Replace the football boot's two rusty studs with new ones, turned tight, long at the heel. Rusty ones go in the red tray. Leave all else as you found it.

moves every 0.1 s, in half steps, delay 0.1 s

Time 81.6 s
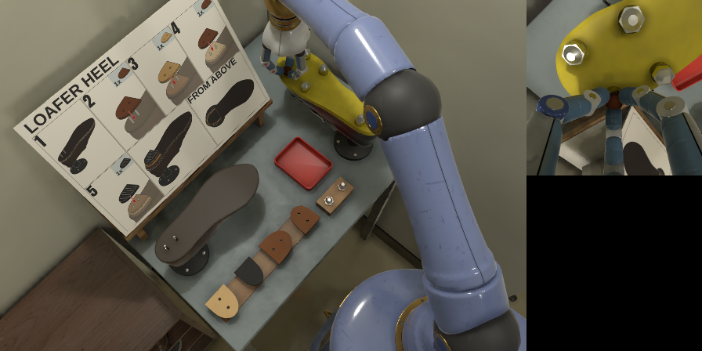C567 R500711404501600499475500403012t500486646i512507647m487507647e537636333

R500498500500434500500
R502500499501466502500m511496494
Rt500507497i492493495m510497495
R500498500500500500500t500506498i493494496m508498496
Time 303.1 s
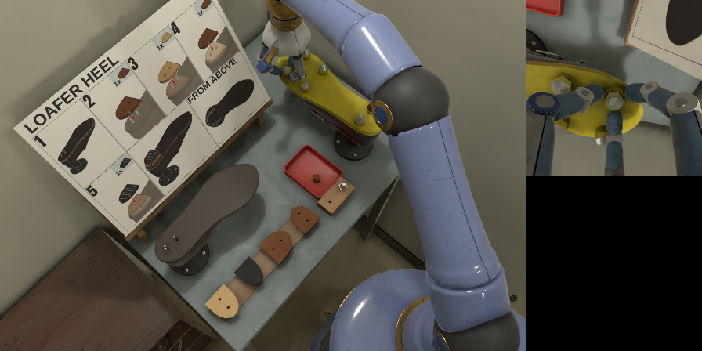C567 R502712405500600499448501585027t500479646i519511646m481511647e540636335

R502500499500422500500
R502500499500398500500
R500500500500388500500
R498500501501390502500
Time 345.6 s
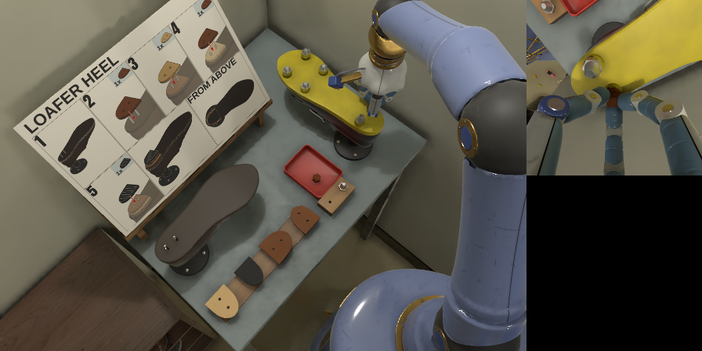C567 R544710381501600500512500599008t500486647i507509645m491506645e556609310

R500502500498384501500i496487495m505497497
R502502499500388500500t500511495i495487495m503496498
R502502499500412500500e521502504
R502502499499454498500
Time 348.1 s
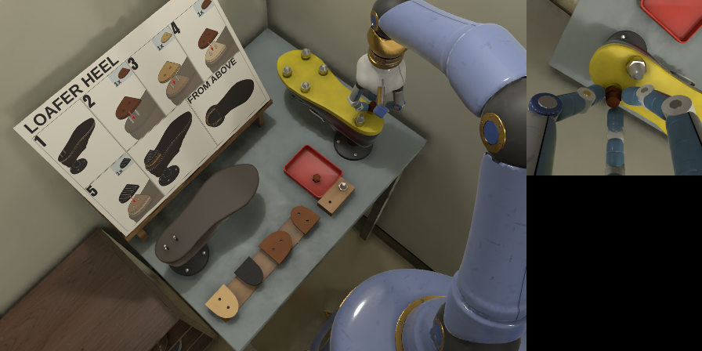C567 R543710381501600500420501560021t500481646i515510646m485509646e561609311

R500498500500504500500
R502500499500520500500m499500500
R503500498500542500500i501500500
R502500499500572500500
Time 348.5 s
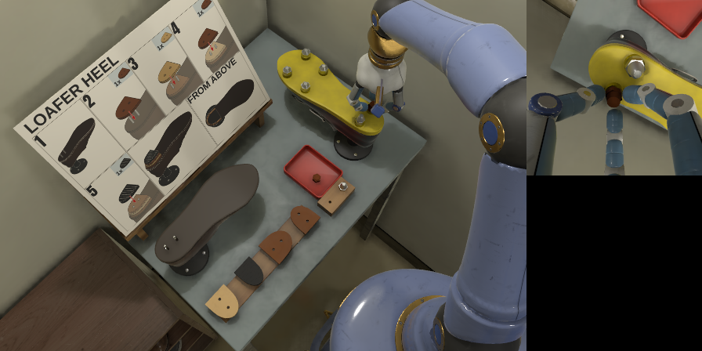C567 R544710381501600500430501571022t500481646i516510646m484510646e561609311

R502498499502596499500
R500500500502608499500
R500500500502610499500
R498500501503612501500
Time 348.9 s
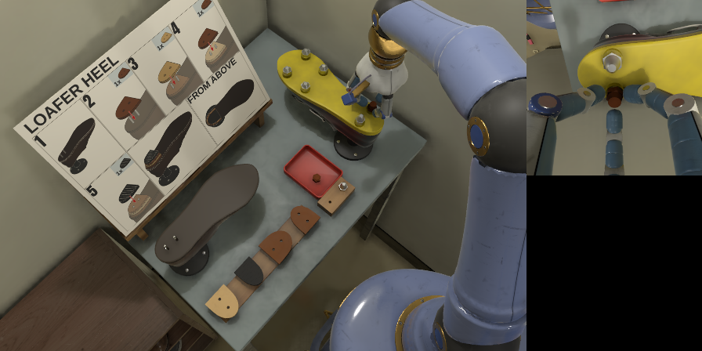C567 R544710380502600500496501600023t500481646i517510646m483510646e557609310

R498498501503612501500
R500498500500612500500
R500500500500610500500
R500500500502612499500
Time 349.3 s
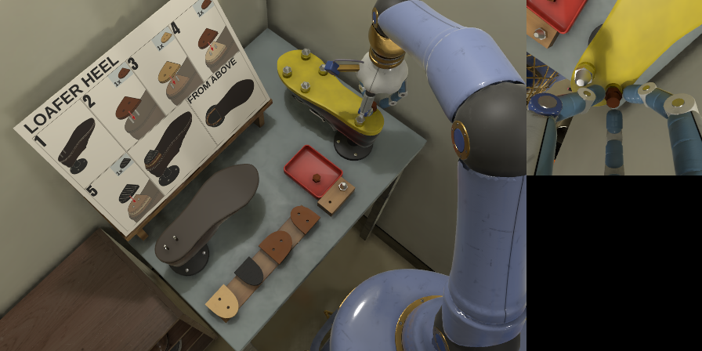C567 R544709380501600499569500572023t500481646i517510646m483510646e553609309

R502498499502612499500
R502498499502610499500
R500500500502610499500
R499500498502610499500e487502498
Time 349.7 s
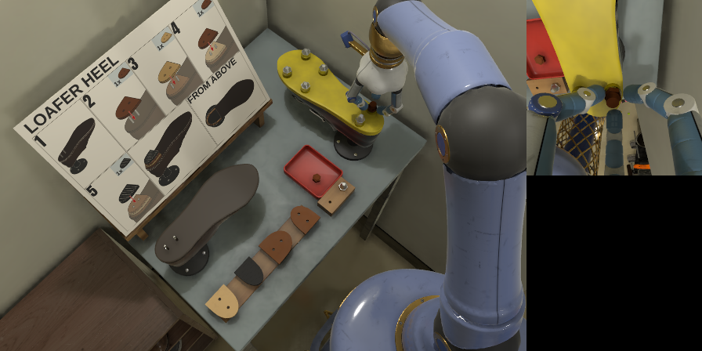C567 R544709380501600499600499500023t500481646i517510646m483510646e548610308

R500502500502604499500
R500504500500582500500
R497506499500552500500
R499504498500524500500
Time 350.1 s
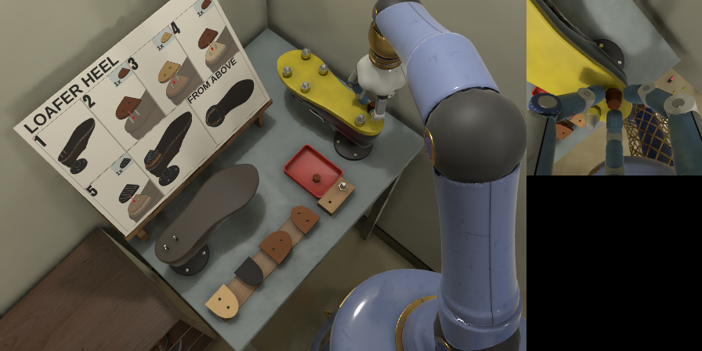C567 R543710380501600499583499444023t500481646i517510646m483510646e546610309

R500502500
hold
hold
Rt500503500i498499500m502498500
Rt500504500i497498500m504498500
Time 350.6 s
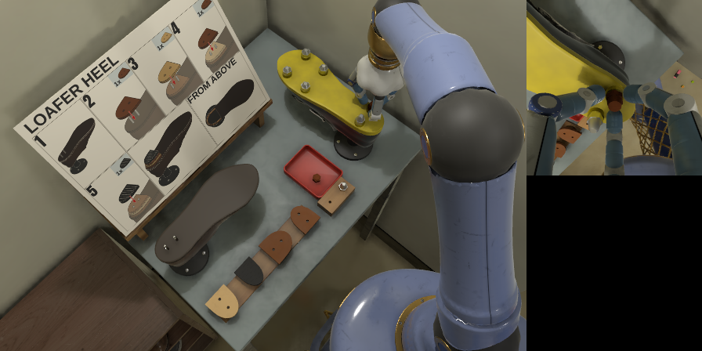C567 R543710380501600499581499442023t500481646i517510646m483510646e546610309

Rt500504500m504498500
Rt500504500i497498500m504498500
Rt500504500i497498500m504497500
Rt500504500i497498500m499500500
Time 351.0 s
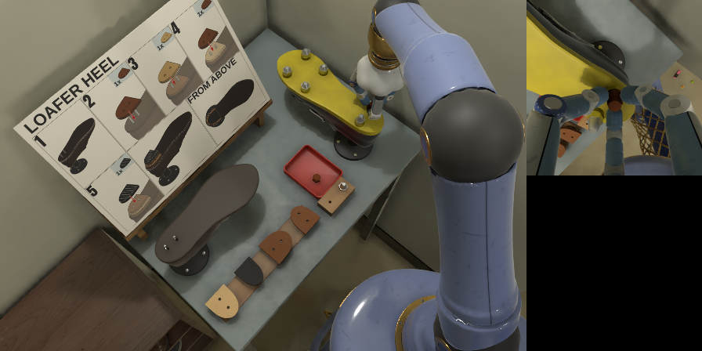C567 R543710380501600499581499442014t500485646i514508646m487508647e546610309

R500500500500494500500t500499500i496498500m499500499
R500500500500464500500t500503498i497498498m505497497
R499500498500432500500t500506497i493496496m511494495
R499500498500406500500t500507497
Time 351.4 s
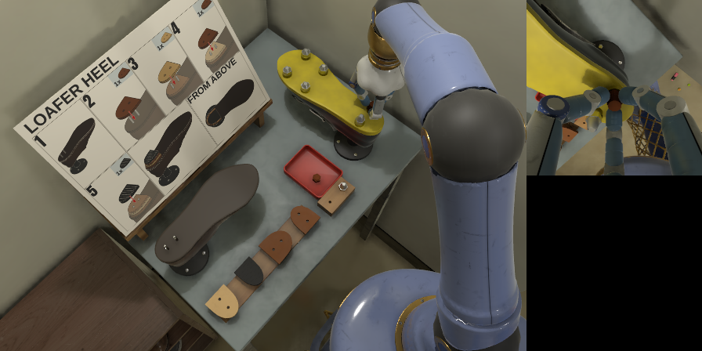C567 R543710380501600499587499450013t500486647i512507647m486508646e546610309

R500500500498390501500t500507497i492495496
R500500500498386501500t500508497i491494495m510495495
R501500502498384501500t500508496i491493494m511495494
R501500502498384501500
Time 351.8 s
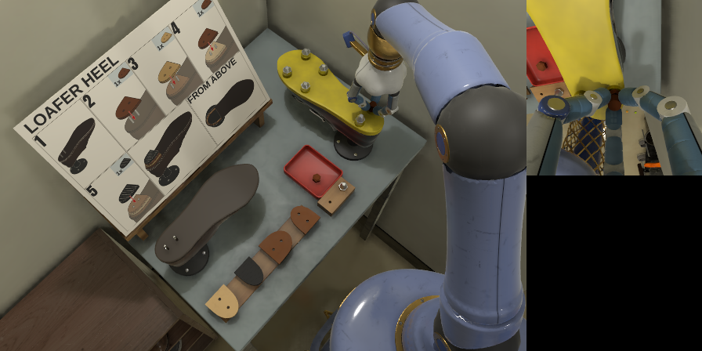C567 R543710380501600499598499522010t500488646i511507646m488506646e550610309

R501500502498384501500
R500500500498386501500
R500500500498386501500
R501500502498384501500
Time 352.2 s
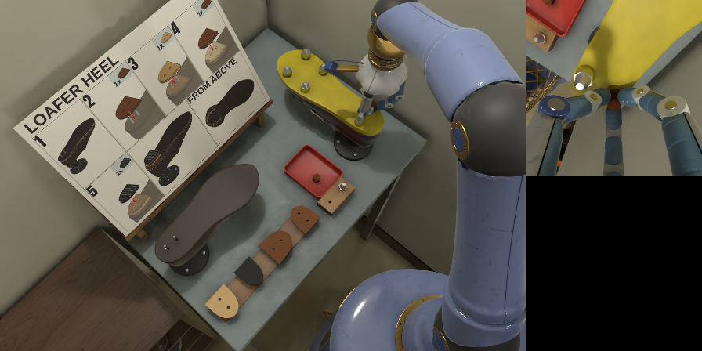C567 R544710380501600499540500592010t500487646i511507646m488506646e555609310

R501500502498382501500
R501500502498384501500
R501500502498388501500
R500500500500398500500
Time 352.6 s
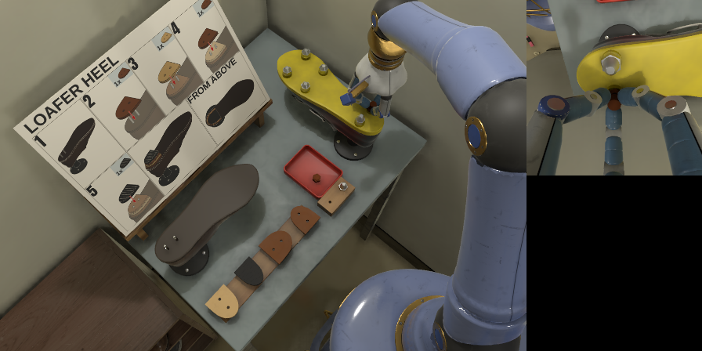C567 R544710380501600499459501591010t500487646i512506646m489506646e559609311

R498502501500418500500m510496496e521502504
R498500501500452500500
hold
hold
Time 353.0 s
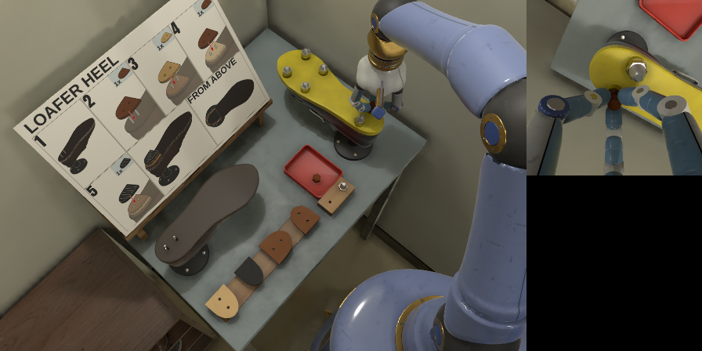C567 R544710381502600500422501562010t500487646i512506646m489506646e562610311

R500502500i492494495
Rt500504498i496497498m505498498
Rt500499500i500501500m499500500
Ri501501500
Rt500498500i501501500m498501500
Rt500498500i502501500
Rt500497500i503502500m497502500
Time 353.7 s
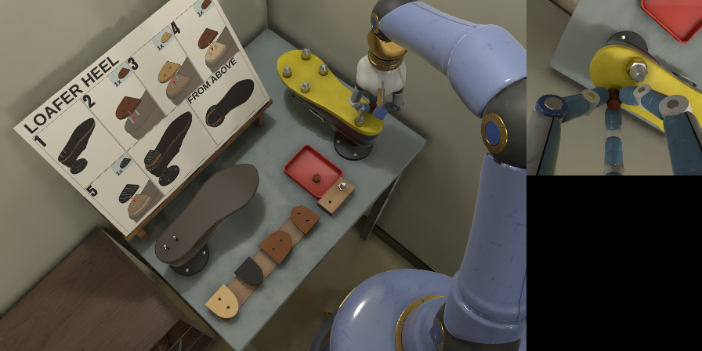C567 R544710381501600500421501561014t500485646i513507646m487506646e562610311

Rt500497500i503502500m497502500
Ri502501500
Rm498502500
Rt500499500
R500498500500510500500
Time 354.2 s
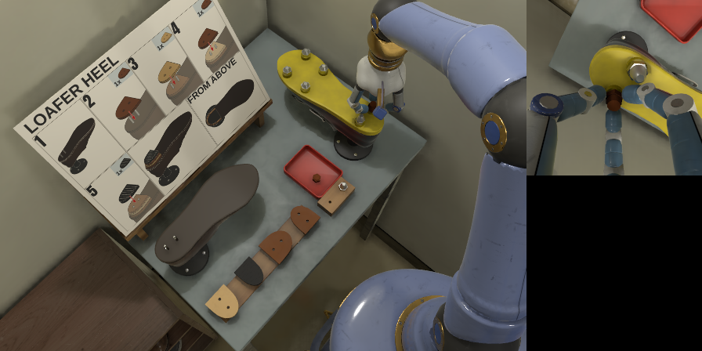C567 R544711381501600500421501561020t500482646i516509646m484508646e562610311

R500494500500526500500i501501501
R500494500500554500500
R500496500500586500500
R500500500500606500500
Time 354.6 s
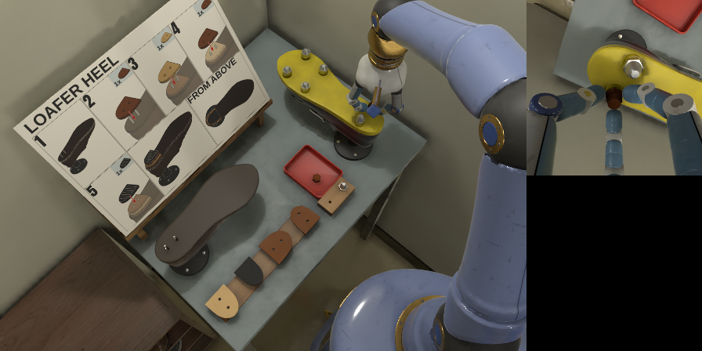C567 R544710381501600500434501576022t500481646i517509646m483509646e561609311

R500500500502610499500
R500500500502610499500
R500500500502610499500
R500500500502610499500
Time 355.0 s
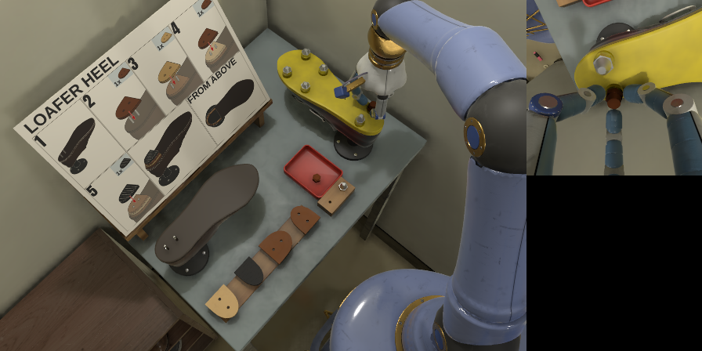C567 R544710380501600499516500599022t500481646i517510647m483509646e556609310

R500500500502612499500
R500500500502610499500
R500498500502610499500
R500498500503612501500
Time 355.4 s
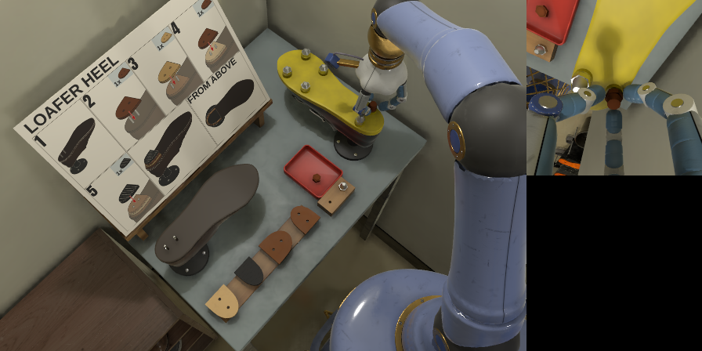C567 R544710380501600499582499557022t500481646i517510647m483509646e551610309

R500498500502610499500
R502500499502610499500
R500500500502610499500
R500502500502594499500
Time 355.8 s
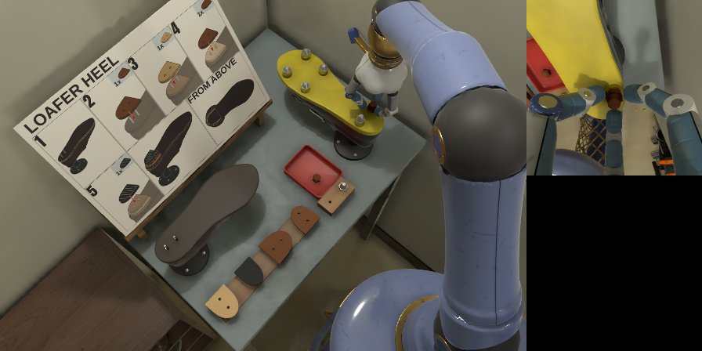C567 R543710380501600499598499480022t500481646i517510647m483509646e547610308

R500504500500566500500e494502501
R500504500500536500500
R503502501500514500500
hold
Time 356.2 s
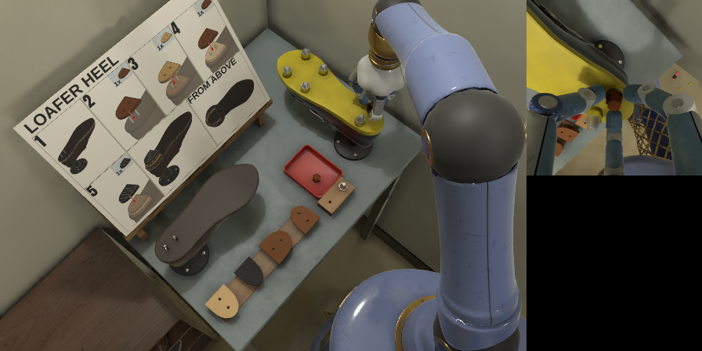C567 R543710380501600499581499442022t500481646i517510647m483509646e546610308

R500500500500500500500
Ri499500500
Rt500505500i495497500m504498500
hold
Ri495497500m504498500
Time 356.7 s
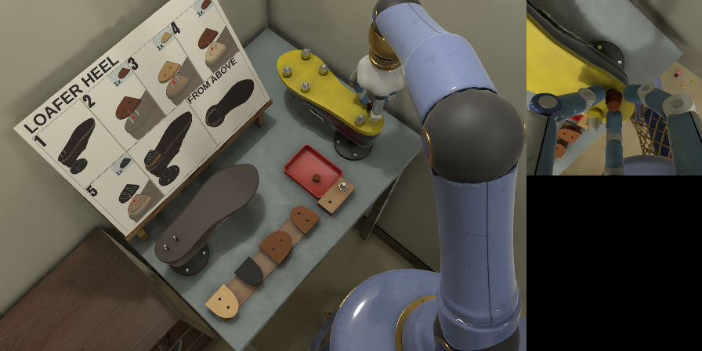C567 R543710380501600499581499442021t500482646i516509647m484509646e546610308

Rt500505500i495497500m504498500
Rt500501500i499499500m501500500
Rt500503498i495497497m505497497
Rt500506496i491495494m509495495
Rt500509496i488493493m511493494
R500500500500480500500t500508496i490494494m510494494
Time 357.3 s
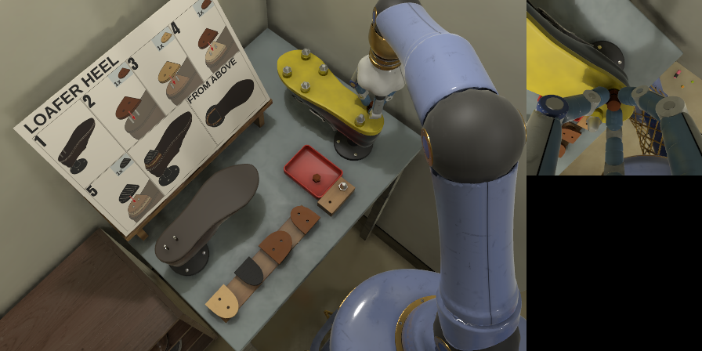C567 R543710380501600499581499442012t500486646i511507647m487507646e546610308

R500500500500448500500
R499500498500416500500
R499500498498396501500m510495495
R500500500498388501500
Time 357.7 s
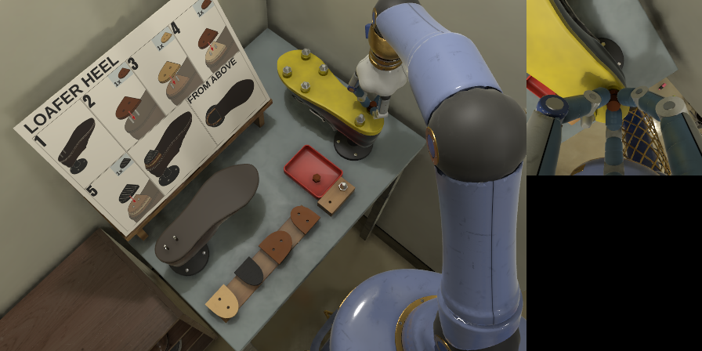C567 R543710380501600500596499472010t500487646i511506646m488507646e548610309

R500500500498386501500
R499500498498384501500
R499500498498384501500
R500500500498382501500
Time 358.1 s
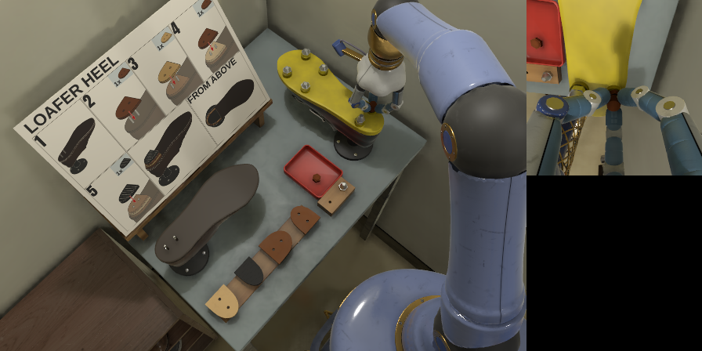C567 R544710380501600499580499560010t500487646i511507646m488507646e553609309

R500500500498384501500
R500500500498384501500
R502500499498386501500
R500500500498384501500
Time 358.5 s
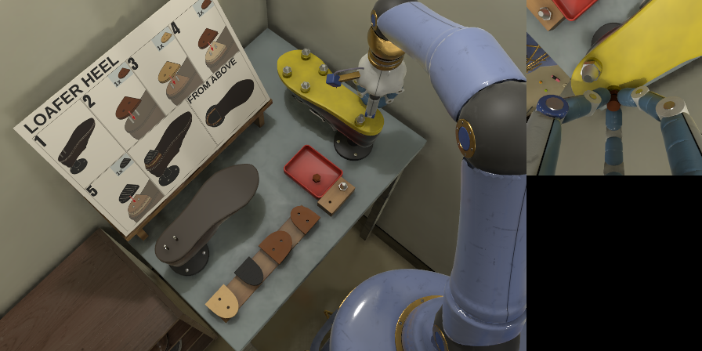C567 R544710380501600500510500600010t500487646i511507646m488507646e557609310

R500500500500382500500
R500500500500392500500e525500506
R500500500498406501500
R501502502498436501500
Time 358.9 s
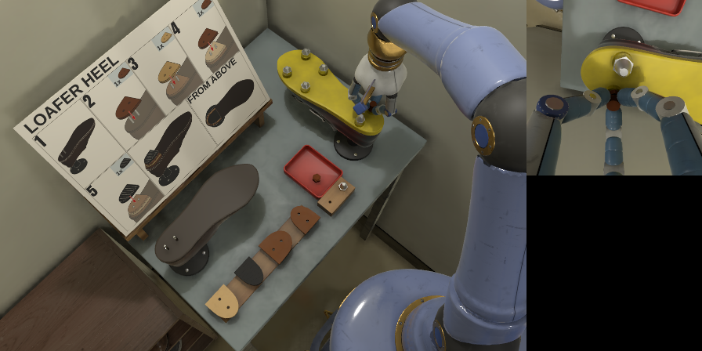C567 R543710380501600500435501576010t500487646i510506646m488506646e561609311

R501500502500470500500
hold
Ri491493495
Rt500507497i492493495m509496495
